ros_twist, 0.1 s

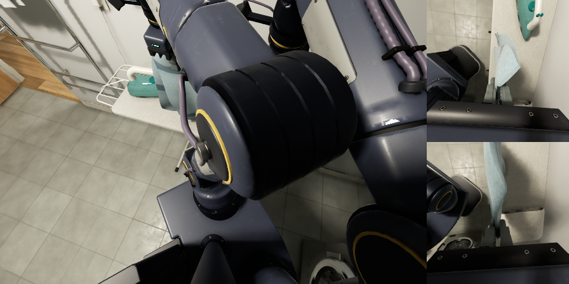R 254 274 1272, 6 12 -99, 70 70 13, 7. L 91 444 1267, 6 13 -99, 70 70 13, 6. Camera 0 57 1584, 20 39 -90, 89 -46 0

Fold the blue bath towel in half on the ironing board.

right_twist: {linear: {x: -0.103, y: -0.081, z: 0.108}, angular: {x: -0.38, y: 0.00, z: 0.00}}
right_gripper: {position: 0.006}
left_twist: {linear: {x: -0.110, y: -0.091, z: 0.050}, angular: {x: -0.43, y: 0.00, z: -0.01}}
left_gripper: {position: 0.003}
